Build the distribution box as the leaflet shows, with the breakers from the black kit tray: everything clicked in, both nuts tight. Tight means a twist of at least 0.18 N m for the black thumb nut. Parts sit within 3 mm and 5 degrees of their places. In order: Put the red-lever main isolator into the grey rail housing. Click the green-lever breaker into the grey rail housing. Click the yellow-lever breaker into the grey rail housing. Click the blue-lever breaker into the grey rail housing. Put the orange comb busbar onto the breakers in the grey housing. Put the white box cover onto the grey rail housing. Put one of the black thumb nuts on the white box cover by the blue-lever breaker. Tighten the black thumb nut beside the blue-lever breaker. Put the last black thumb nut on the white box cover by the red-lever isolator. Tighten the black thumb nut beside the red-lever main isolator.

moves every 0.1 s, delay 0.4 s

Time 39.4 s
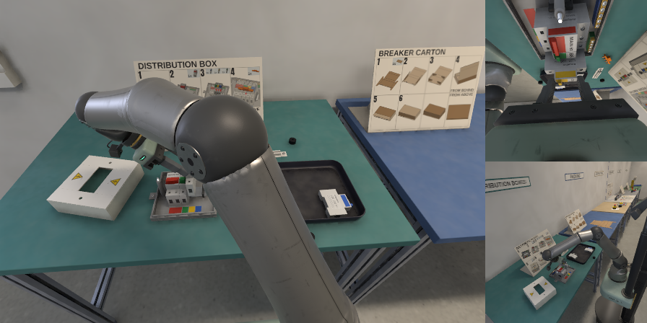C544 R465611359567574505492500600044e495545302

R496512501
R497509500
R498509499
R499510500
R499511500
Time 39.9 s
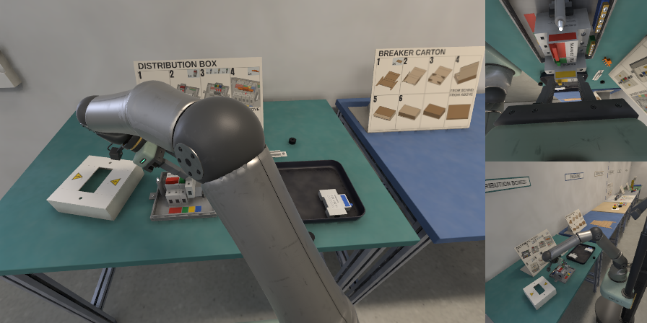C544 R465614359567574505492501600044e494546303

R499509500
hold
R499501499
hold
hold
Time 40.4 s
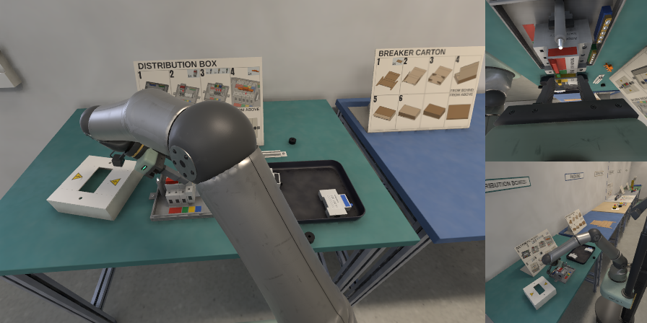C544 R464620359568574504492501600044e492548304

R499501499500499501510
R499501499500500501509
R500500500500500500500
hold
R502503500e503500504
R506508500
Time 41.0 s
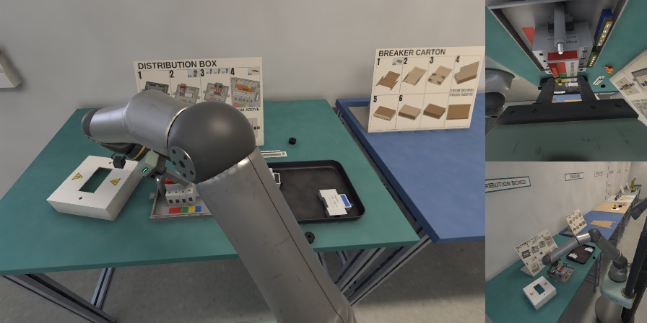C544 R464621359567574505492501600045e492548304

R507511501
R503511500
R500511500
R499511500
R500512500
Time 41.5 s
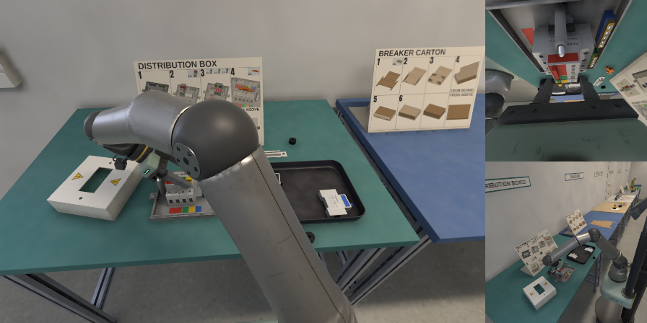C544 R464622359567574505492501600053e494548305

hold
R500506500
R499498500
R499486500
R500472500
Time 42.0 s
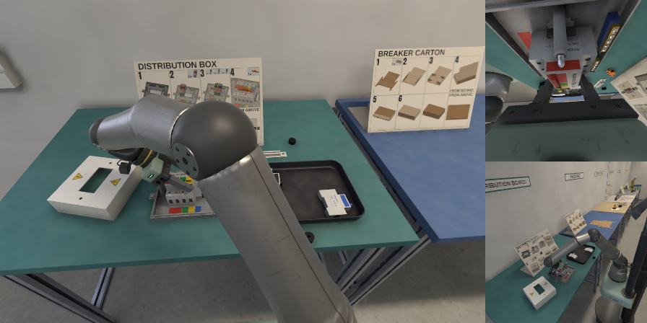C544 R466626359568573506492500600053e493548306

R501474500
R500488500
hold
hold
R511501499499500503500
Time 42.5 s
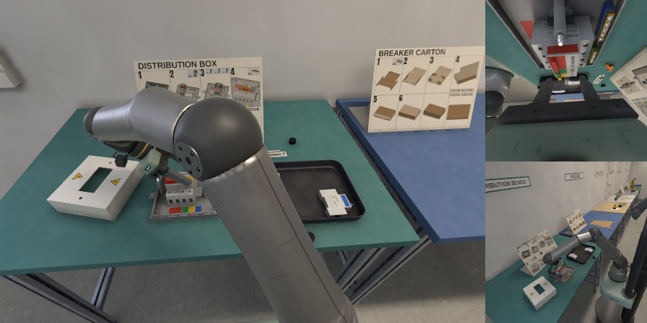C544 R466618359567574505492501600053e494547304

R523501498499500506500
R536501497500500510500
R542503496499500513500
R547502496498500514500
R547502496498500515503
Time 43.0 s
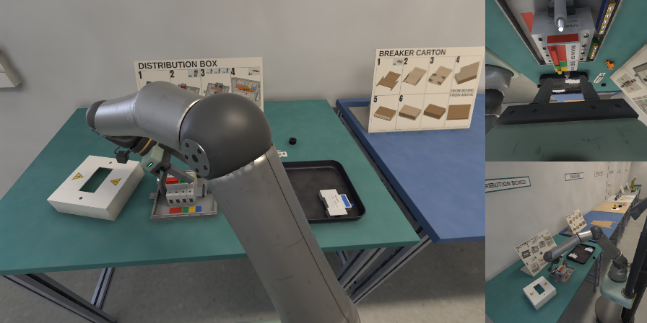C544 R469617359565576504492502600053e497545303

R548501496499501515500
R548501496499501515500
R547502496499500515500
R548501496499500515500
R548501496499500515500
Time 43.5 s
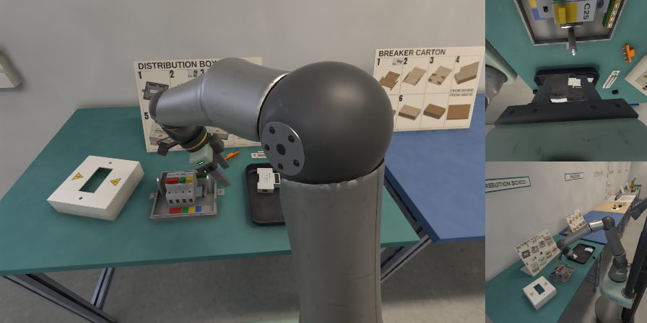C544 R493618357544590502491502600056e517532291

R547501496498500515500
R547501496498500515500
R547501496499500515500
R547500496499500514500
R547500496499500514503
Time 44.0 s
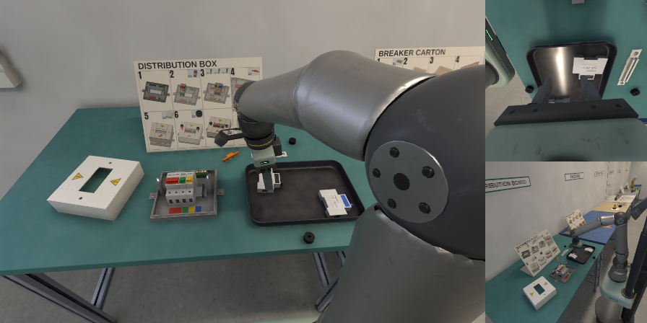C544 R520619354516599500491501600056e532526275

R548500496499500515500
R548500496499499515500
R548500496499499515500
R547500496498500514500
R545503497498500514500
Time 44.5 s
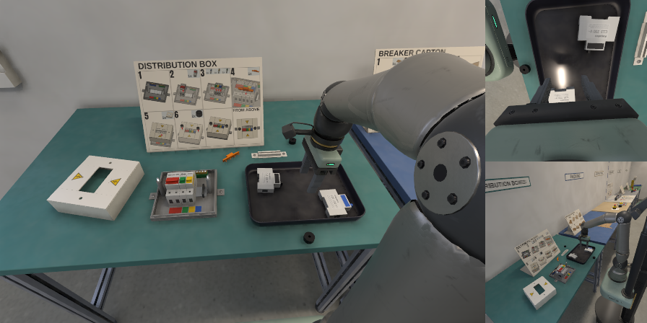C544 R546620352488599498491501600059e538526271

R540508497499500513500
R527513497500500510500
R513516498500500506500
R504511500
R501504500
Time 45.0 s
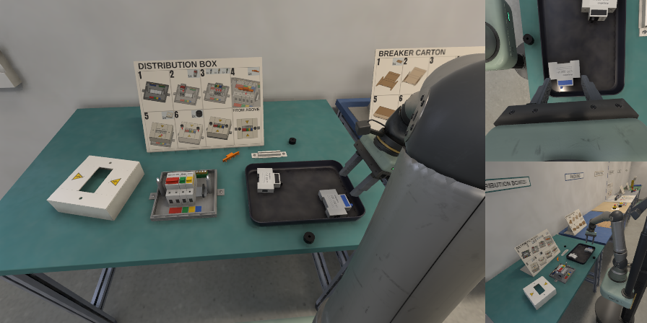C544 R572620350460592495490501600059e545528285

hold
hold
R499507500
R498515499499500500497
R497518500
R497516500500500500500
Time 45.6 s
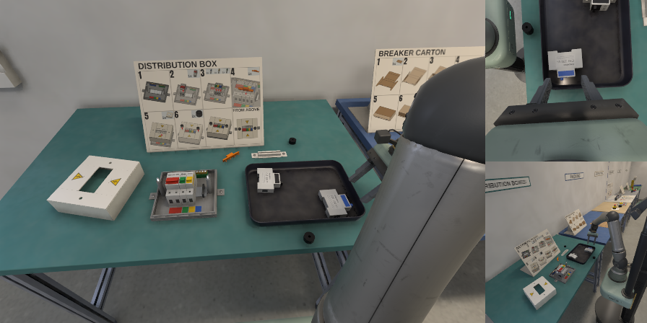C544 R577625350453588496490500600059e550532294

R498515499
R498513499
R498512500
R498511500
R499507500
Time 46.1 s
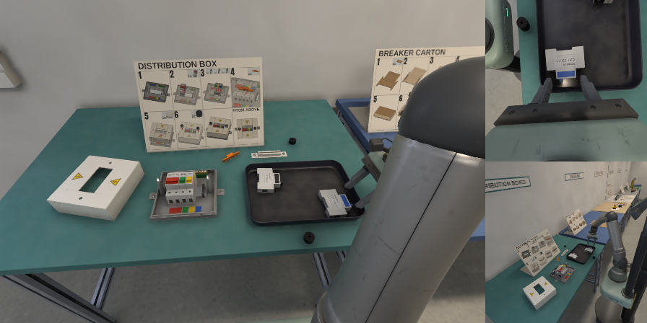C544 R576632350453588495490501600056e551533296

hold
hold
R500500500500500500478
R499501500
hold
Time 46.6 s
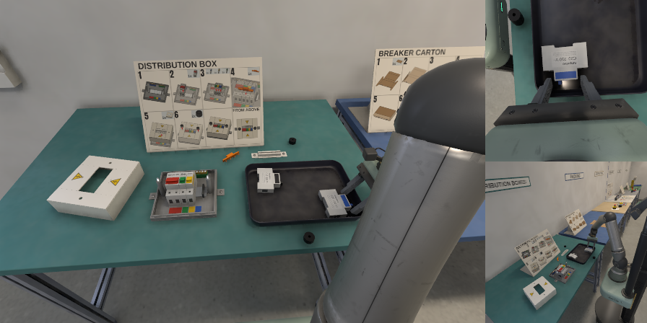C544 R575638349453588495490501600056e552534299

hold
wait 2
R496490500
R490480501500500499500
R479476502501500493500
R469478503501500488500
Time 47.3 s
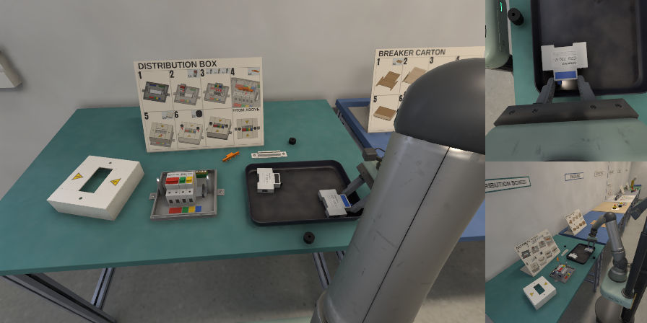C544 R575638350453588495490500600044e552534299

R463481503501500484500
R462485504501500483500
R461487504501500483500
R461487504502500483500
R461486504502500482500
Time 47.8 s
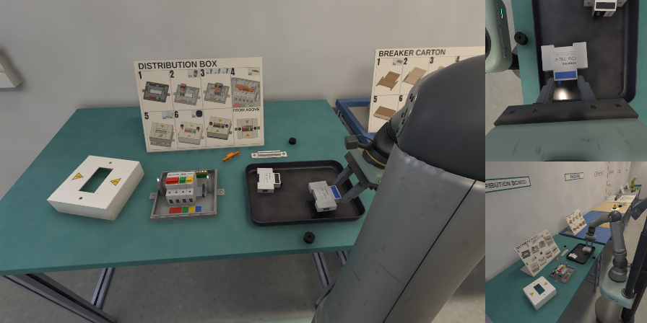C544 R564628350466594496491501600044e545529288

R461486504501500482500
R460486504501500483500
R460486504501500483500
R461486504502501482500
R461486505502501482500
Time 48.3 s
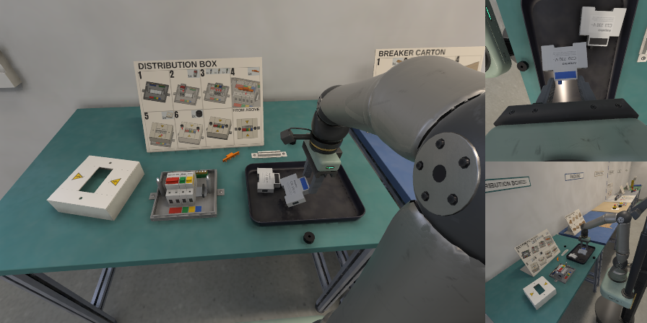C544 R545622352496600499491501600044e538526271

R461485504501500482500
R460485504501500482500
R460485504502500482500
R461485504502500483500
R460484504501500482500
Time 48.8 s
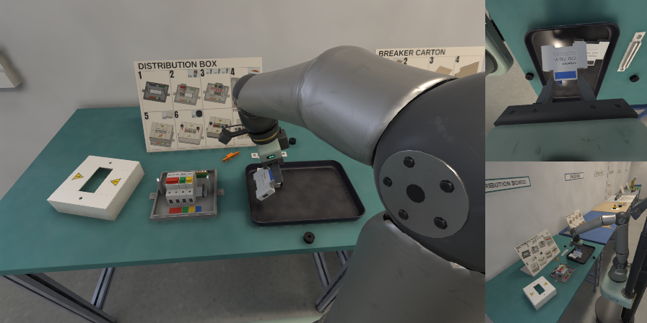C544 R521613355533594502491501600044e533526273

R460484504501500482500
R459485504502500482500
R459487504502500482500
R458492504501500482500
R460499504501500482500
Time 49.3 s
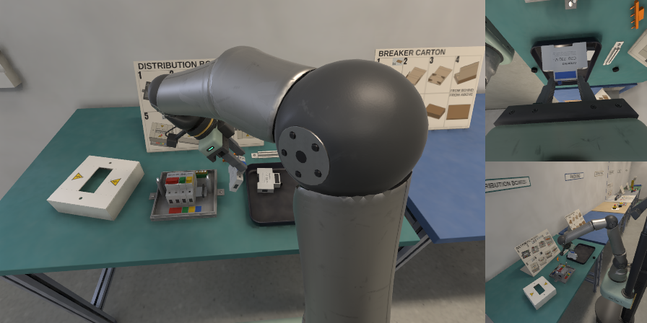C544 R499604357563577505492501600044e520530287

R466514503501500486500e454529511
R473526502501500491500e456526500
R484528501e469519496
R495523501e485510499
R501513500
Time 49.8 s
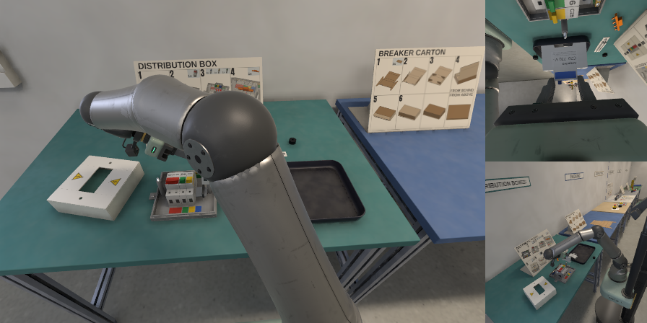C544 R476600359585552506492500600044e498543301

hold
R500500500500500500500
hold
R500501500
R499506500500500499500
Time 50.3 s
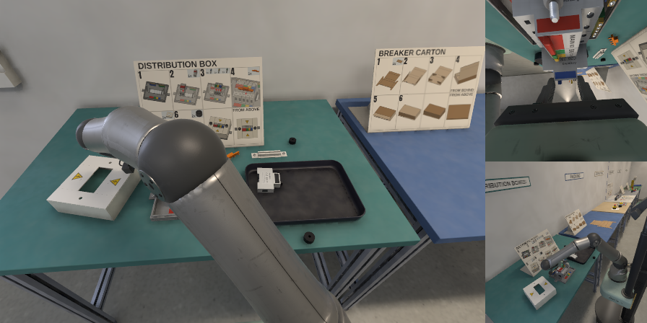C544 R471611359588547507492500600044e484551301

R497512500
R496513500
R497510500
R498509500
R499510500
